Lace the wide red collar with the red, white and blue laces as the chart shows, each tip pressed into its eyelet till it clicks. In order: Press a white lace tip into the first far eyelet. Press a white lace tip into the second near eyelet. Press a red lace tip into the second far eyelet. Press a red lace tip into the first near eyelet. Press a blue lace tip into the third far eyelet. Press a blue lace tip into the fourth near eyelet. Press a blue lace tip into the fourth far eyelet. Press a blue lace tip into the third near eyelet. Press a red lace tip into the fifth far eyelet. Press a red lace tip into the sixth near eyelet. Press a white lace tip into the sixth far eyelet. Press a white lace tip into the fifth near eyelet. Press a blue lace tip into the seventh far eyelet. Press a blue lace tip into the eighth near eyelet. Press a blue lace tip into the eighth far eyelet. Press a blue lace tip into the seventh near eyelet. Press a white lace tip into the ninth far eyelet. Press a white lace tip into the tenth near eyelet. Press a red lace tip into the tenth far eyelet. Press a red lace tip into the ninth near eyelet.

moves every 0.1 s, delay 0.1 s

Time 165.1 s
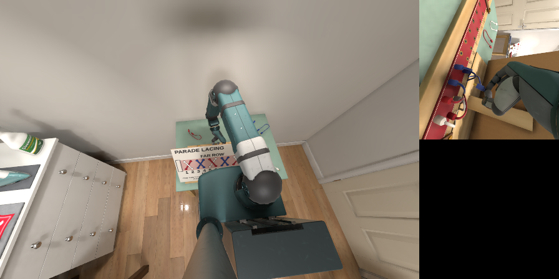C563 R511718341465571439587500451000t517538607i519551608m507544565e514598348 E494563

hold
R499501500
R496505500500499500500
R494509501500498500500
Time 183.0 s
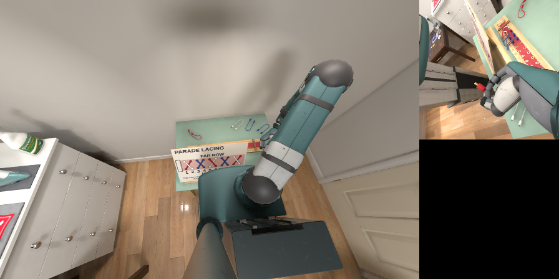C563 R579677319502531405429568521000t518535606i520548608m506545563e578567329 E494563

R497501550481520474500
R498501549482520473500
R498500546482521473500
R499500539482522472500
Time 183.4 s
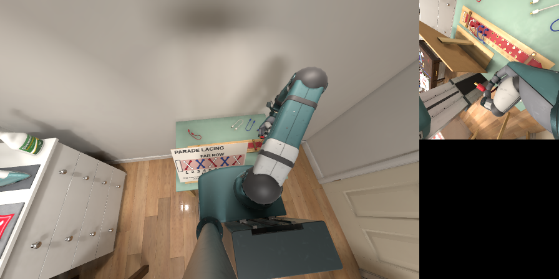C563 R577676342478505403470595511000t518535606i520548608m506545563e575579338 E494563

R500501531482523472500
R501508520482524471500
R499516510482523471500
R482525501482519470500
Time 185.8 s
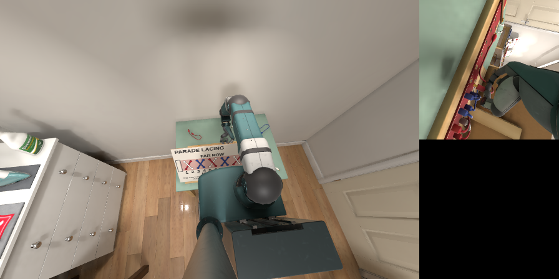C563 R524725351450552431581500442000t518535606i522549608m506545564e531621352 E494563

hold
R501501497
R504503494500501500500
R504504493
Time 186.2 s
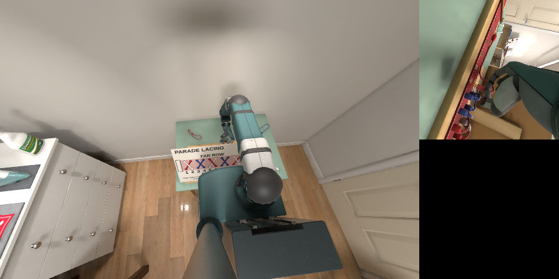C563 R524725351450552431581500442000t518535606i521549608m506545565e531621352 E494563

R502504496
R500504499
R500504500
R500503500
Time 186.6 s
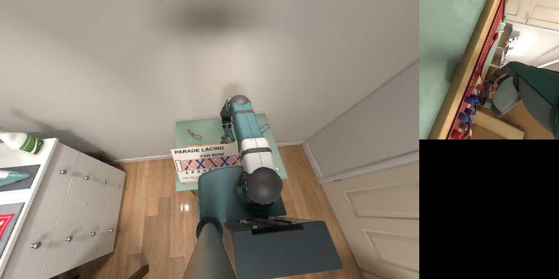C563 R525727349449552431581500441000t518535606i521549608m506545565e532621352 E494563

R501502500
R500502500
R500502500
R500502500
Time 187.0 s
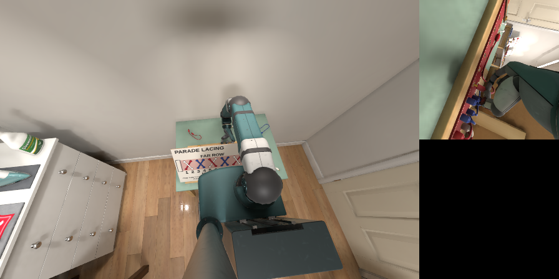C563 R525728349449552431581500441000t518535606i521549608m506545565e532622352 E494563

hold
R501501501t499504498i499495496
R501501503500501500500t500505498m500500499
R502501505t500506497i500494495m500500498
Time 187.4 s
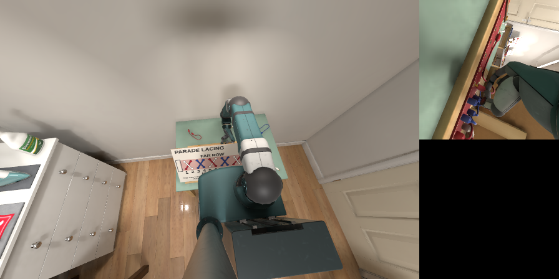C563 R525728349449552431581500441000t518535606i521549608m506545565e532623352 E494563

R502501506i500493495
R502502506t500507497
R502502505500501500500i502492495
R502502504t501506497i502493495
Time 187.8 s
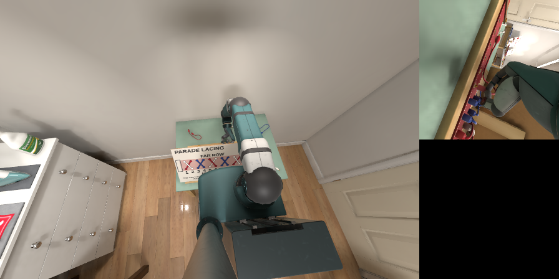C563 R526728351449552432580500440000t518535606i520549608m506545563e533624352 E494563

hold
R500502500t501507497i502492495
R499503500
R499505499
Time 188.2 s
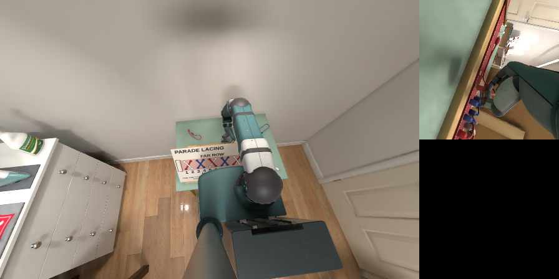C563 R526728352449552432580500440000t518535606i520549608m506545563e533625352 E494563

R500505499
R501505499i502492494
R500505500500500500500
hold
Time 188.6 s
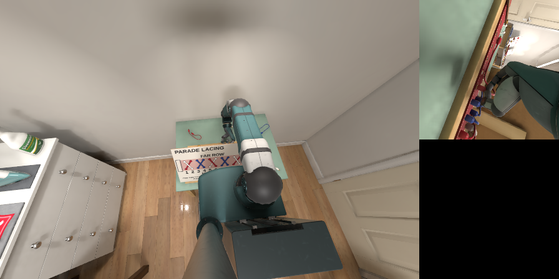C563 R526730352449552432580500440000t518535606i519549608m506545563e533626352 E494563

R500504500
hold
hold
R501503500t500506497i501494495
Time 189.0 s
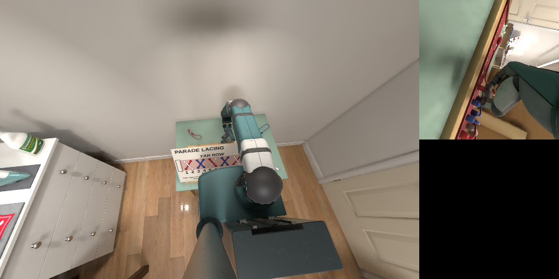C563 R526730352449552432580500440000t518535606i519549608m506545563e533626352 E494563

R501502500t500502499i500502498m500501503
R501501500t500497500i499511500m500498508
R501499500t500495501i498514500m500499508
R502493501t500494502i497514501m500500506
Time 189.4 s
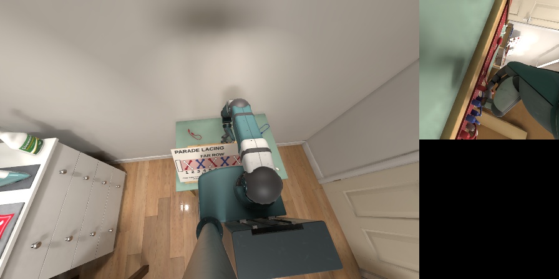C563 R526730352449552432580500440000t517534605i519555607m506544568e533626352 E494563

R503487503500501500500i498507500m500500505
R504481506t500499500i499502500m500500503
R507477506501503499500i500499500
R515484499507508492500
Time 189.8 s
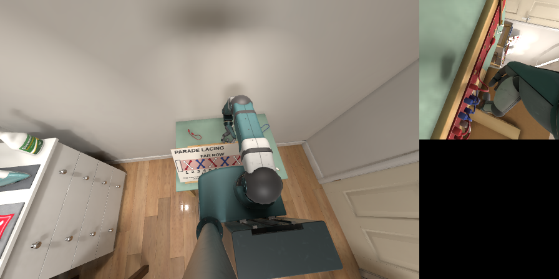C563 R527724353448553433579500439009t518530607i518565608m506543574e534622352 E494563

R522494491514515484500
R526499488517520479500
R525500488518522477500
R523501489518523477500
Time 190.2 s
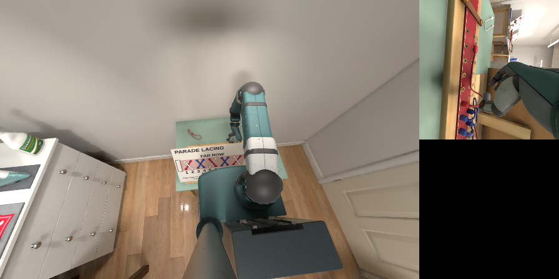C563 R537722351450576458562497422009t518530606i518564608m506543574e541604353 E494563

R522501489518525478500
R523502489517526480500
R522504490516526481500
R519508492515525483500
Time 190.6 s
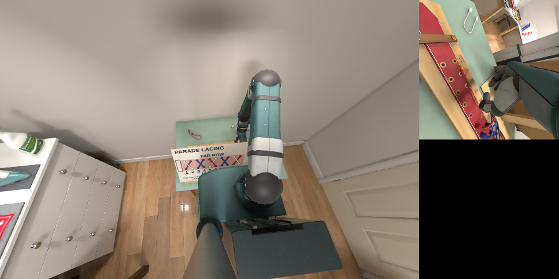C563 R548724348468595496530506405009t518530606i518564608m506543574e549588349 E494563

R515510493513523486500
R511510495510517490500
R507509497506511494500
R503505498503506497500
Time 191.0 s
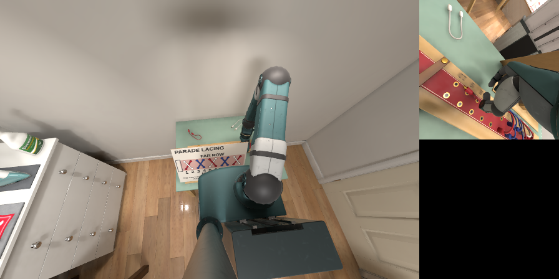C563 R555728346488597519503519402009t518530606i518564608m506543574e554584347 E494563

R501502499
hold
hold
R500502507493501500500
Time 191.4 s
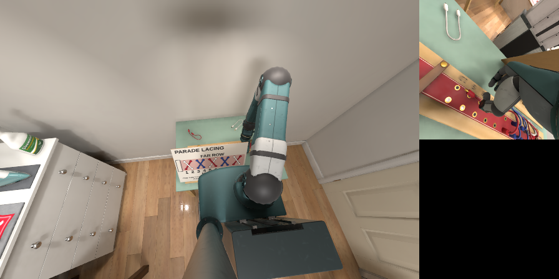C563 R556729346490597521500521402009t518530606i518564608m506543574e555584347 E494563

R501503513487502501500
R501504515485503501500
R501503513487503500500
R501502507
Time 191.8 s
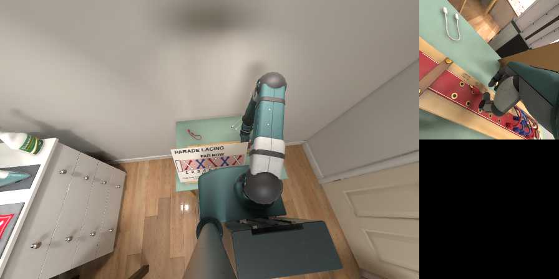C563 R556730350490599504496504400009t518530606i518564608m506543574e554591349 E494563

R500500502498500500500
R500500500
R500500500500500500500
R500501500t500505500i501495500
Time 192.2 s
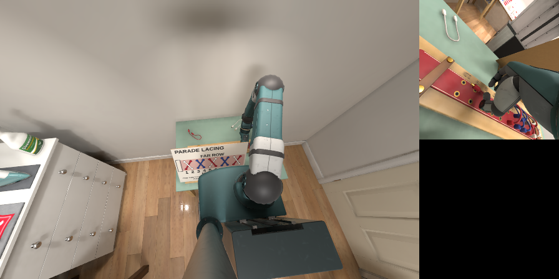C563 R556730351490599500496500400009t518530606i518564608m506543574e554594350 E494563

R500505500
R500509500i501495500
R500513500i500495500
R500514500t500501500i500495500
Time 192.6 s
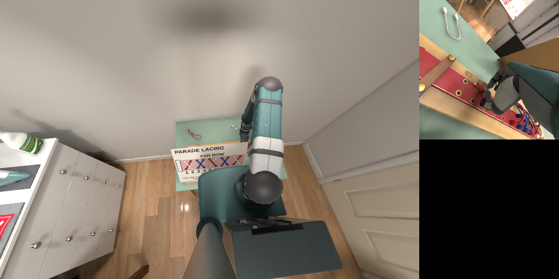C563 R556733351490599500496500400002t518535606i519559608m506544574e554596350 E494563

R500510500t500501500i500495500
R500506500t500502500i501495500
Rt500503500i501495500
Rt500503500i501496500
